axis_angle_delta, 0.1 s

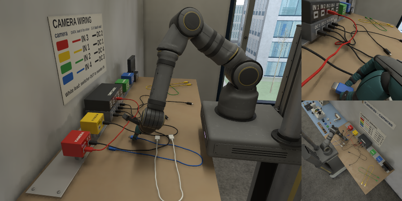R 440 56 25, 50 -8 -86, -17 -99 0, 4, tips 12 28 105, 14 51 106, 6 37 54. Base. Camera 280 740 495, 13 -90 -41, -99 -14 1

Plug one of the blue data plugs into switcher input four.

position: -2.1 -3.1 0.8; rotation: -0.01 0.04 -1.00 10.6; gripper: 0.0; thumb: 0.2 1.9 -0.6; index: 0.3 -1.9 -0.8; middle: 0.0 0.1 -0.2
